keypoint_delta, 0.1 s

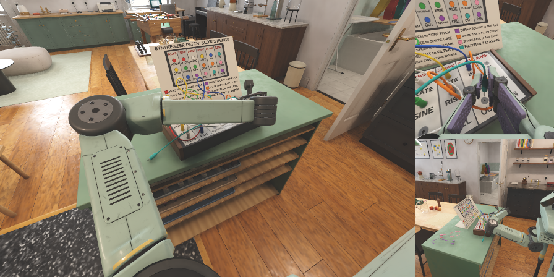R 122 358 577, -7 48 87, 100 0 8, 11. Base. Head -26 43. Camera 471, 0 68 73, 100 0 0

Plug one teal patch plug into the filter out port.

R500508495511500500490500498 B500500500
